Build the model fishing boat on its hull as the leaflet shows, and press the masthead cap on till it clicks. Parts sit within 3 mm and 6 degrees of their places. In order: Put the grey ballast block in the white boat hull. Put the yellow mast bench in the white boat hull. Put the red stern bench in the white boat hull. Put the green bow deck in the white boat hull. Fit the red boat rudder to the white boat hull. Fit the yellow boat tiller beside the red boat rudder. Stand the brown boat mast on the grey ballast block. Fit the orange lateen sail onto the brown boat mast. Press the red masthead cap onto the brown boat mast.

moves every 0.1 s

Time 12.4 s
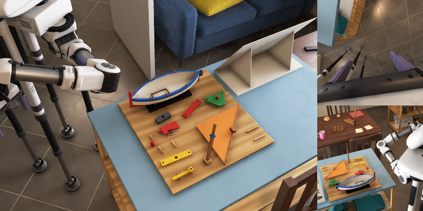C549 R379701412499600500455500410110e454681444

hold
R500497500
R500491500e500491500
R500482500e500482500
R500475500e500475500
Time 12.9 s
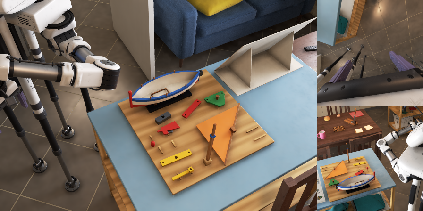C549 R379696412499600500455500410110e454677444

R500472500e499474500
R500474500e499476500
R500478500e499479500
R500483500e500482500
R500486500e501484500
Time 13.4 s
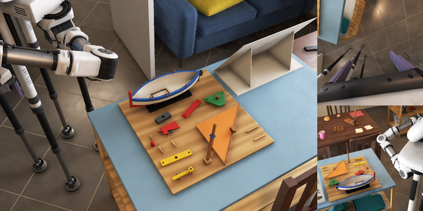C549 R379684412499600500455500410110e454666444

Re502490500
hold
hold
hold
hold
hold
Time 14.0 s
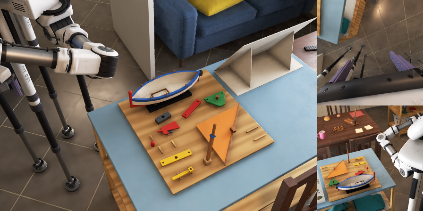C549 R379683412499600500455500410110e454663444

R507495507e508490509
R516491515e519481521
R527489525e530469538
R534490533e536464552
R539491538e537465562
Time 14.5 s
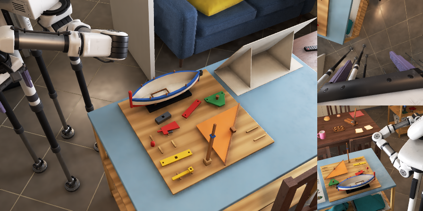C549 R388680421499600500456500410110e465653458

R541492540e535483559
R543493541e532492560
R543494541501500500500e528497561
R544495542501499498500e523494567
R544496542501498497500e518496569
